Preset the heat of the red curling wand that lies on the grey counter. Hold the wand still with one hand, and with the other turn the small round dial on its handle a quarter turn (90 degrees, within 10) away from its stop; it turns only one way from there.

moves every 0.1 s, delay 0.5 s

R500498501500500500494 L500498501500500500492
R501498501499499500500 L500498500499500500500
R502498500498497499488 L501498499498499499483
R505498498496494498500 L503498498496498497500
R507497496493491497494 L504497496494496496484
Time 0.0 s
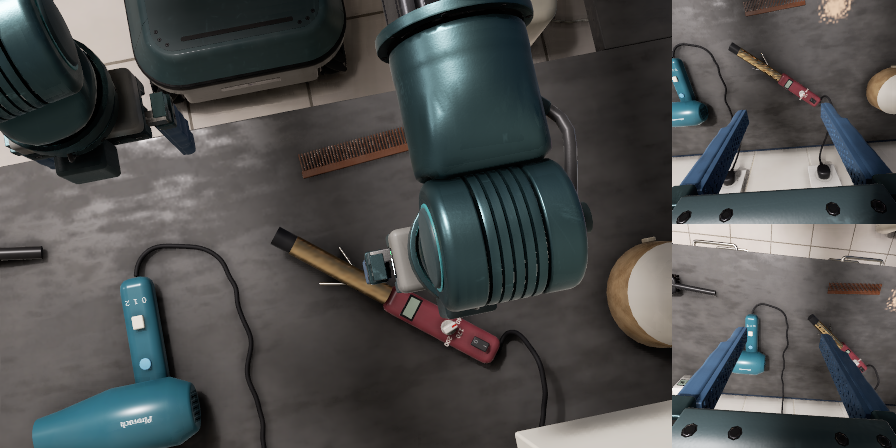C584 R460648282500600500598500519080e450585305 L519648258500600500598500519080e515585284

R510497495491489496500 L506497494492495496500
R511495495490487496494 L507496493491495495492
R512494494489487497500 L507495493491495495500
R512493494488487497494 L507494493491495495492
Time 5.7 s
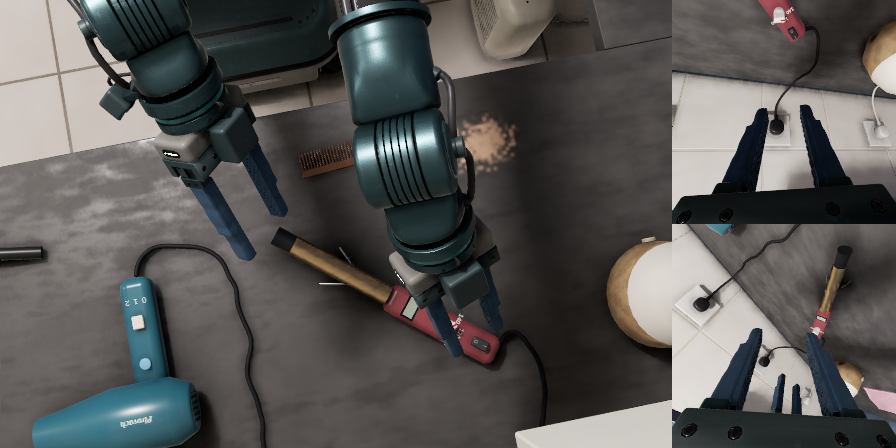C584 R485676268532572438549543576047e452630328 L535679241534576445585500553034e509630301

R500523501e501522499 L500523501e500522499
R500523501e500522499 L500523501e500522499
R499524501e500522499 L499524501e500522499
R499524501e500522499 L499524501e500522498
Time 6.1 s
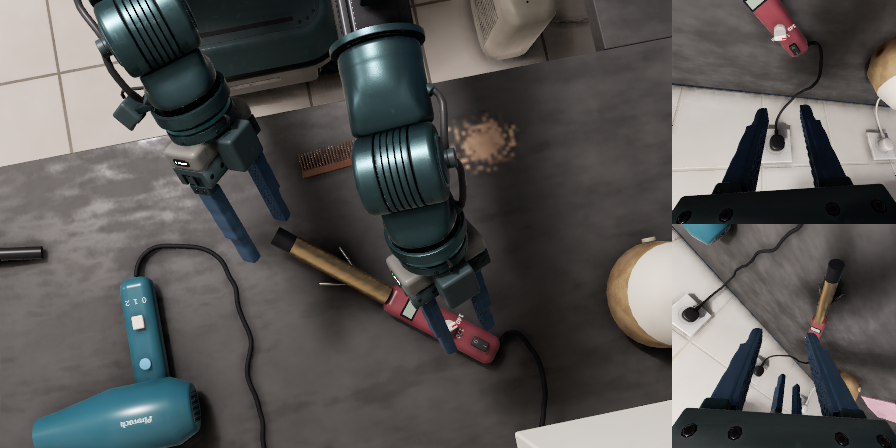C584 R485686268532572439549543576047e452640328 L535689241534576445585500553034e509640301

R500523501e500522500 L499522501e499522499
R500519501e500522501 L500519501e499522501
R500515501e499520502 L500515501e498520502
R499510501e499514501 L500510500e499514500
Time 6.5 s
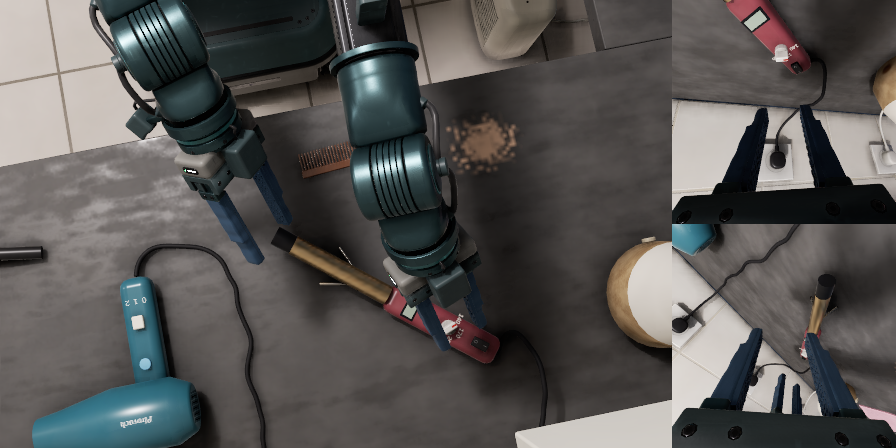C584 R485696268532572438549543576047e452650328 L535699241534576445585500553034e509650301

R499505501e500507500 L499504500e499507499
Re500503500 L499501501e499503500
hold
L500498501
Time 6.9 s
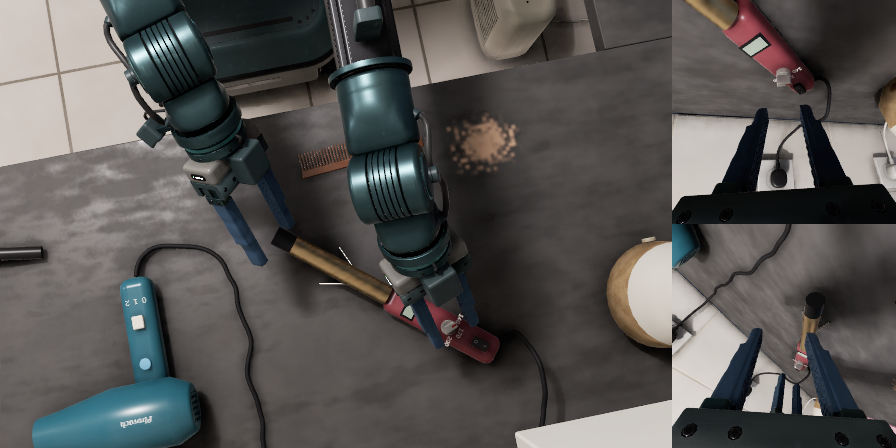C584 R485705268533571438549543576047e452660328 L535708241534576444585500553034e509660302

hold
hold
R501499501
R502499502 L500498501
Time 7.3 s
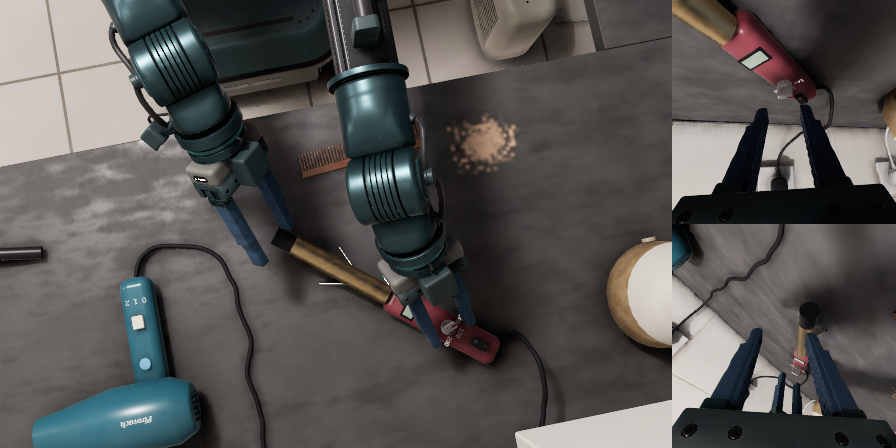C584 R485709268533571437549544575047e452664329 L535712241535575444585500553034e509664302

R503498502
R504499503501500500500 L501498502
R504505503504500502500 L501501502502500501500
R504511502507500503500 L501504501503500502500
R503516501511500505500 L500507501505500503500
R501520502515500507500 L500508501507500504500
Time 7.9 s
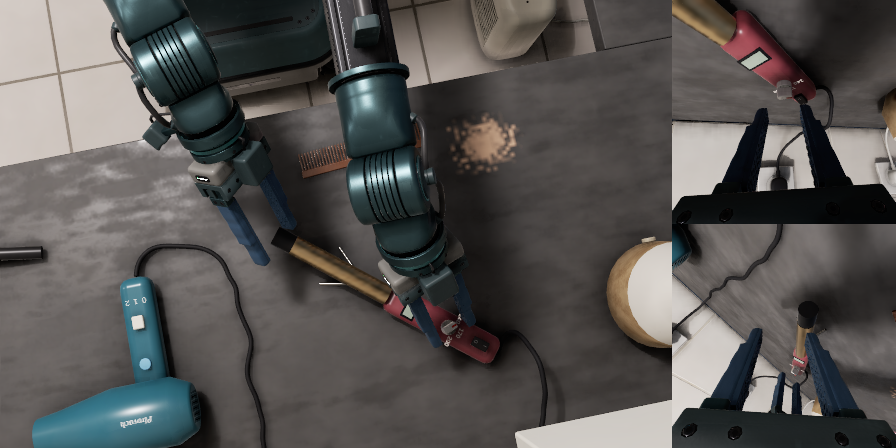C584 R485709268533571437549544575047e452664329 L535712241535575444585500553034e509664302

R500519501516500508500 L500508501507500504500
R500517501515500507500 L500508501507500504500
R500512501511500505500 L500506501505500504500
R500507501508500504500 L500504501503500502500
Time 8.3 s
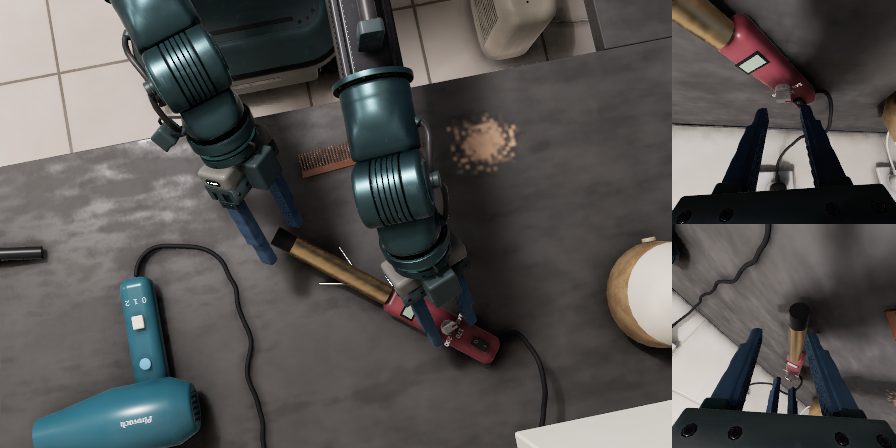C584 R487712269531576443548540578047e455664327 L535713241533577446585500552034e510664301

R499503502 L499501501502500501500
hold
hold
R500498500500500500460
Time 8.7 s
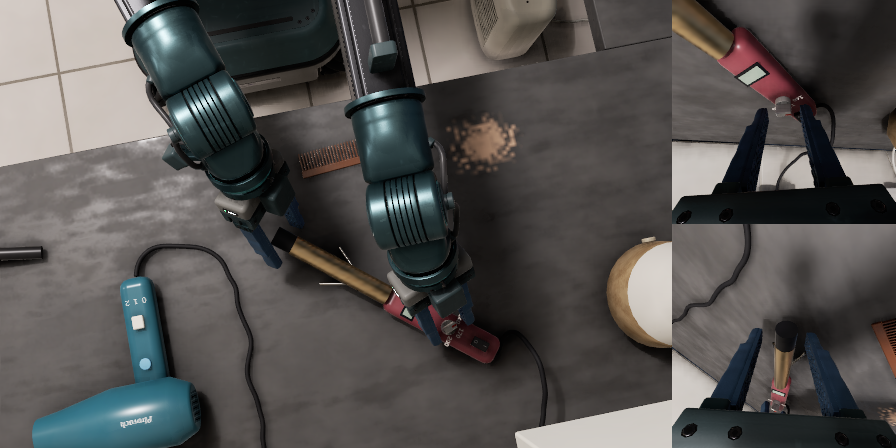C584 R487720269522590461544527586047e460664316 L535717242528585455585500553034e512664296

R500498500500500500460
R500498501500500500460
hold
R500498501500500500460
R499498500500500500471
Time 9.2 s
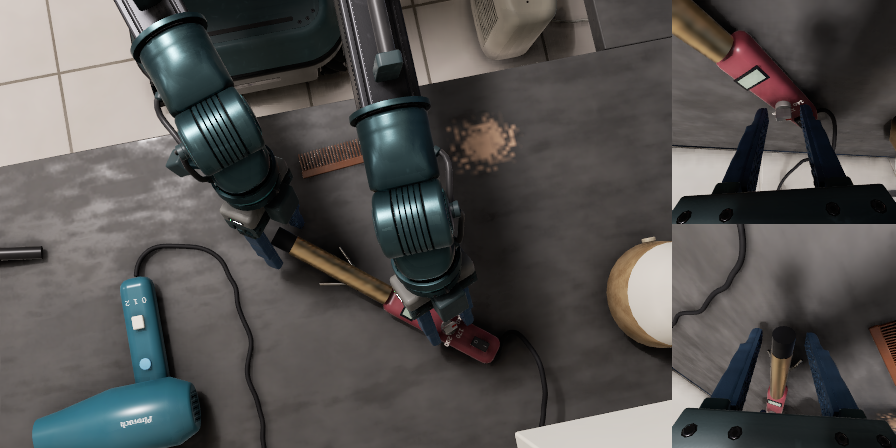C584 R487722269519592466544523587047e462664312 L535719242527586457585500552034e514664294

hold
hold
R500498501
hold
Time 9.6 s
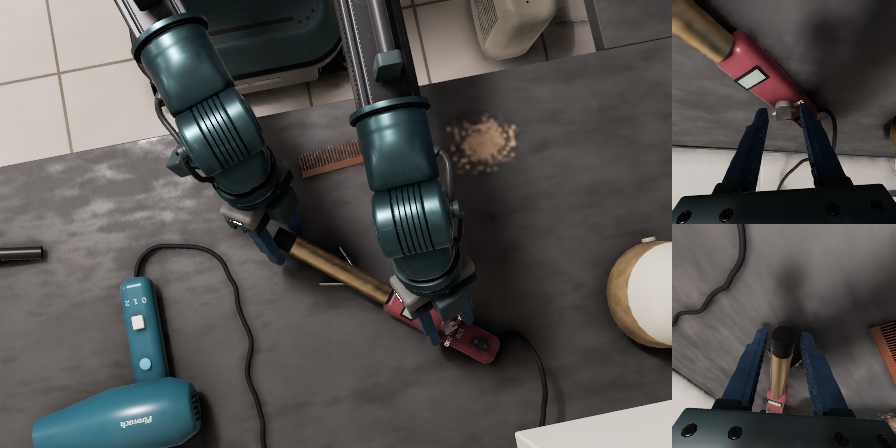C584 R487722269519592466544523587029e462664312 L535719242527586457585500552034e514664294

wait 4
R500498500
hold
hold
hold
L500497501
L501497500499500500466
hold
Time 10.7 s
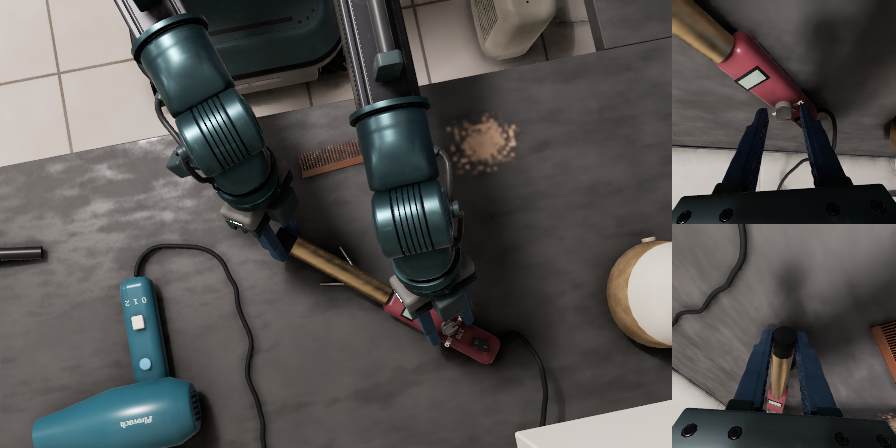C584 R487722269519592465544524587024e462664312 L535719241527586457585500552034e514664294

hold
hold
hold
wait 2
L499498501500503499500
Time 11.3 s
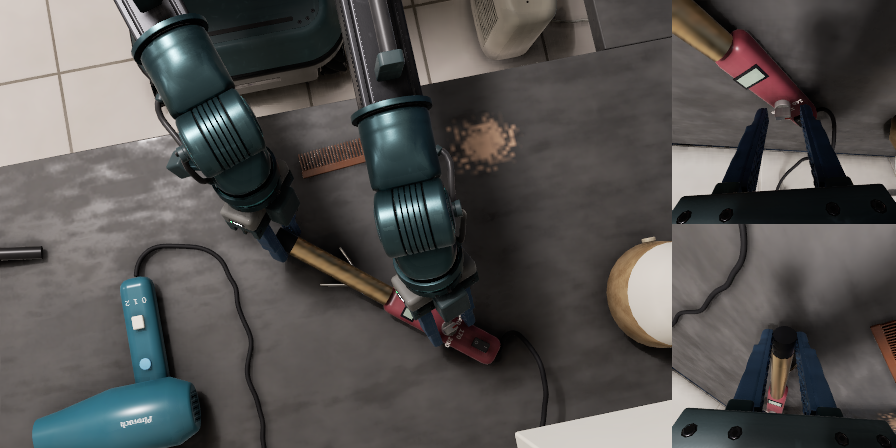C584 R487722269519592466544523587024e463664312 L536718241527586456585500552034e514664294

L499498501500507499500
L499498501500512500500
L500498501500516500500
L500498501500518500500
L499498501500519500500
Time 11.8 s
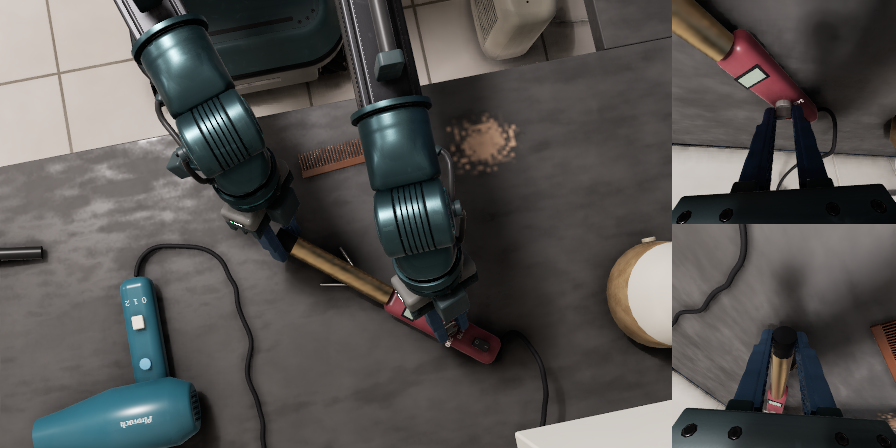C584 R487722269519592466544523587024e463664312 L536718241527586456585500552017e514664294

L499498501500520500500
L499498501500520500500
L499498501500520500500
L499498501500519500500
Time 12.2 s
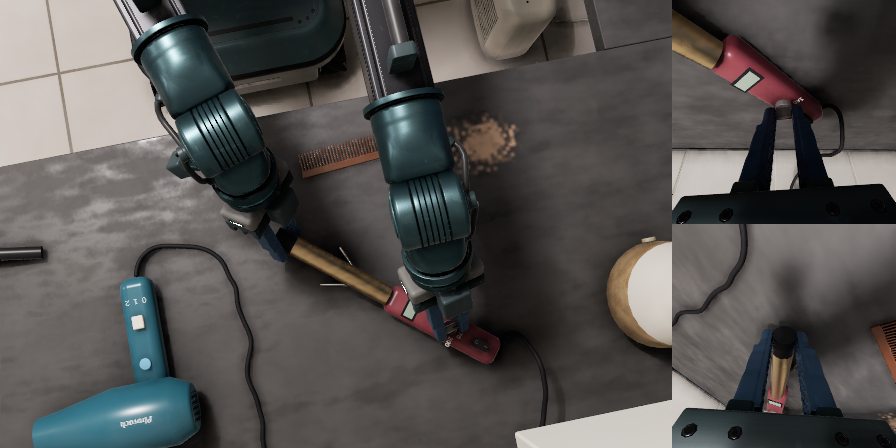C584 R487722269519592466543523587024e463664312 L535718241519586452593500538017e518664297

L499498501500519500500
L499498501500519499500
L499498501500519499500
L499499501500520500500
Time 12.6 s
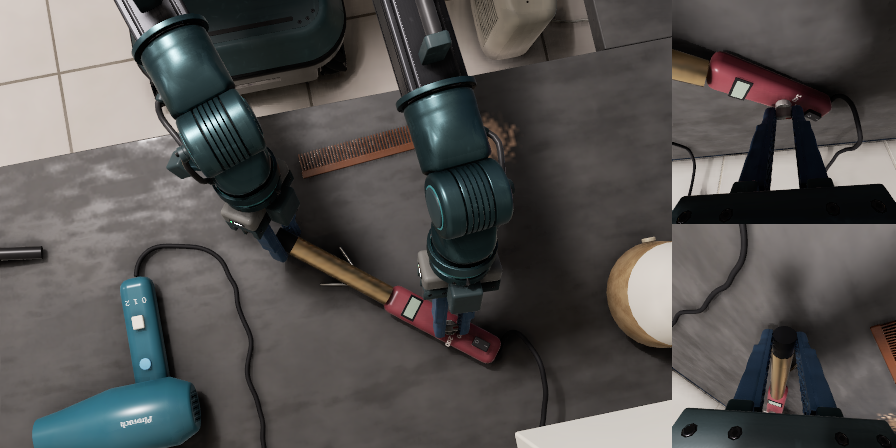C584 R487722269519592466543524587024e463664312 L535718241504586449600500509017e525664299

L499499501500520500500
L499499501500519500500
L499499501500519500500
L499499501500520500500
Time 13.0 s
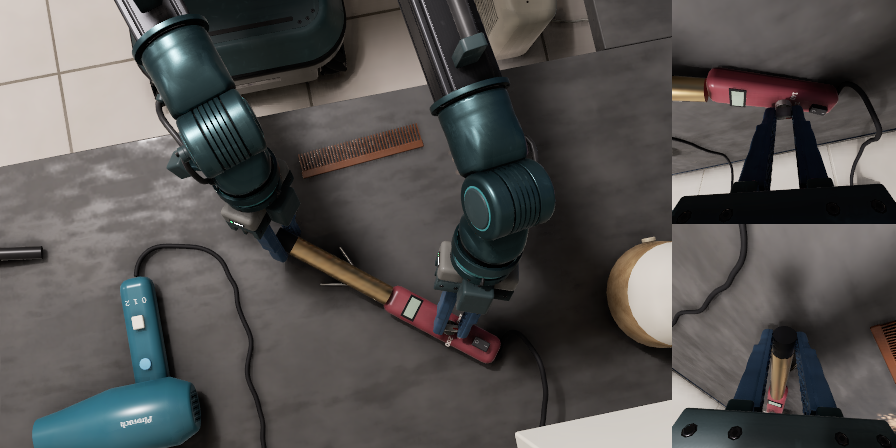C584 R487722269519592466543523587024e463664312 L535718241490586449598500480017e533664298

L499499501500520500500
L500499501500519500500
L499499501500518500500
L499499501500517500500
